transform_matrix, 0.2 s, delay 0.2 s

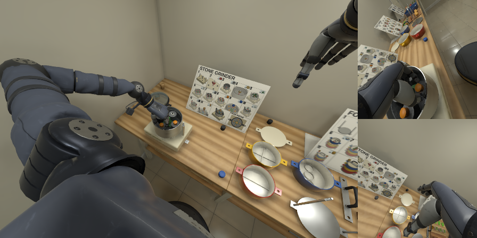R 550 3 517, 0 0 -100, 100 0 0, 96, tips 15 -12 123, 21 106 124, 4 106 125, -13 107 122, -28 104 102. L 366 384 143, -1 0 -100, -41 91 1, 17, tips 15 -25 125, 15 -69 126, 7 -45 70, -10 -40 63, -21 -39 57. Base. Head 40 52. Camera 108 49 712, 48 40 -78, 64 -77 0
right matrix: 0.000 1.000 0.000 0.550 1.000 0.000 0.000 0.003 0.000 0.000 -1.000 0.517; gripper: 0.096; thumb: 0.015 -0.012 0.123; index: 0.021 0.106 0.124; middle: 0.004 0.106 0.125; ring: -0.013 0.107 0.122; little: -0.028 0.104 0.102
left matrix: -0.914 -0.407 -0.006 0.366 -0.407 0.914 0.003 0.384 0.005 0.005 -1.000 0.143; gripper: 0.017; thumb: 0.015 -0.025 0.125; index: 0.015 -0.069 0.126; middle: 0.007 -0.045 0.070; ring: -0.010 -0.040 0.063; little: -0.021 -0.039 0.057
base: 0.000 0.000 0.000
head: 0.698 0.900

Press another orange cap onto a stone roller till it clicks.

right matrix: 0.000 1.000 0.000 0.550 1.000 0.000 0.000 0.002 0.000 0.000 -1.000 0.517
left matrix: -0.913 -0.407 -0.006 0.367 -0.407 0.913 0.003 0.384 0.004 0.005 -1.000 0.160; index: 0.015 -0.068 0.126; middle: 0.006 -0.045 0.073; ring: -0.010 -0.040 0.065; little: -0.021 -0.039 0.059
head: 0.697 0.900
